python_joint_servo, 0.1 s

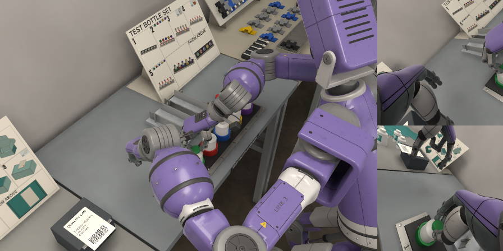R joints 103 3 -78 110 43 -91 64, 411 171 96, 1 0 -100, 82 57 1, 19, tips 14 28 124, 24 62 125, 6 63 125, -10 43 56. L joints 124 91 -86 121 -95 62 -164, 450 346 152, 0 0 -100, -96 27 0, 80, tips 15 1 124, 24 -94 126, 6 -94 125, -10 -40 66. Torso joints 399. Base. Camera -17 792 922, 42 -58 -70, -81 -58 -1
right.servo_j([1.789, 0.045, -1.367, 1.924, 0.758, -1.582, 1.122])
right.gripper.move(0.019)
right.move_thumb(0.014, 0.028, 0.124)
right.move_index(0.024, 0.062, 0.125)
right.move_middle(0.006, 0.063, 0.125)
right.move_ring(-0.010, 0.043, 0.056)
left.servo_j([2.171, 1.595, -1.510, 2.115, -1.665, 1.088, -2.855])
left.gripper.move(0.080)
left.move_thumb(0.015, 0.001, 0.124)
left.move_index(0.024, -0.094, 0.126)
left.move_middle(0.006, -0.094, 0.125)
left.move_ring(-0.010, -0.040, 0.066)
torso.move(0.399)
base.move(0.000, 0.000, 0.000)

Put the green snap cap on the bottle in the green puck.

right.servo_j([1.783, 0.047, -1.372, 1.922, 0.751, -1.576, 1.121])
right.gripper.move(0.004)
right.move_thumb(0.017, 0.046, 0.119)
right.move_index(0.022, 0.053, 0.122)
right.move_middle(0.006, 0.056, 0.122)
left.gripper.move(0.079)
left.move_thumb(0.015, 0.000, 0.124)
left.move_index(0.024, -0.093, 0.126)
